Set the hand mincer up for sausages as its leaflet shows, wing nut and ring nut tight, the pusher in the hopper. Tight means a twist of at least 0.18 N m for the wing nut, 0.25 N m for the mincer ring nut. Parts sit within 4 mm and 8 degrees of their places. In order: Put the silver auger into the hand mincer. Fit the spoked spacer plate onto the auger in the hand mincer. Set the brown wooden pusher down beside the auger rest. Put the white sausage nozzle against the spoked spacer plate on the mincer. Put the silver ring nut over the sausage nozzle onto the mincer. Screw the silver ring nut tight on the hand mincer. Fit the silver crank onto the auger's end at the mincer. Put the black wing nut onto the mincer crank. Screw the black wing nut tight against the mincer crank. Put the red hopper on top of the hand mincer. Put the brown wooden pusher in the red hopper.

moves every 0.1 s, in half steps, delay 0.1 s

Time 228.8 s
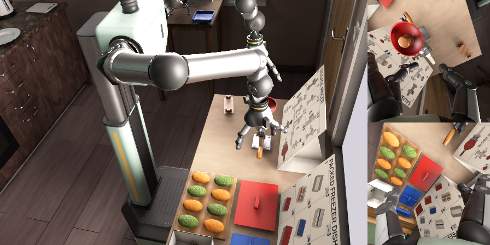C542 R543715463499600501592501538123t500429645i523599632m500569647r477602629e478618436 L554702540504600494440507579042t500531644i523398629m500471646r477398629e534608614

hold
hold
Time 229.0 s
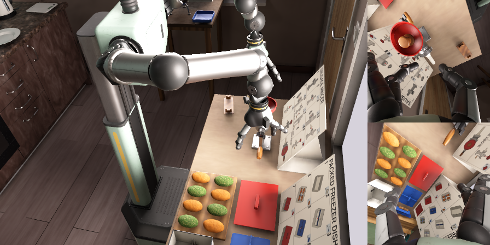C542 R543715463499600501592501538123t500429645i523599632m500569647r477602629e478618436 L554702540504600494440507580042t500531644i523398629m500471646r477398629e534608614

done
